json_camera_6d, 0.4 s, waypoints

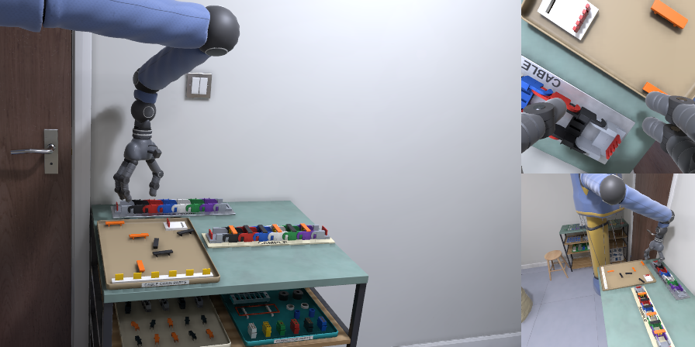R -388 61 1826, -10 97 21, -66 9 -75, 84, tips 0 -57 177, 15 49 178, -15 50 178. Base. Camera 717, 10 -95 -29
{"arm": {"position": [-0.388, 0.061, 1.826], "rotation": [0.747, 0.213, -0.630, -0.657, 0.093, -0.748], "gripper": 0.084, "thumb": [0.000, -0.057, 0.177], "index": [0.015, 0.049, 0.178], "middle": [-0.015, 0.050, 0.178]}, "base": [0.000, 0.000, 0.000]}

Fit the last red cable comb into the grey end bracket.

{"arm": {"position": [-0.357, 0.068, 1.815], "rotation": [0.214, 0.293, -0.932, -0.964, -0.089, -0.249], "gripper": 0.070, "thumb": [0.000, -0.050, 0.176], "index": [0.015, 0.047, 0.178], "middle": [-0.015, 0.047, 0.178]}, "base": [0.000, 0.000, 0.000]}
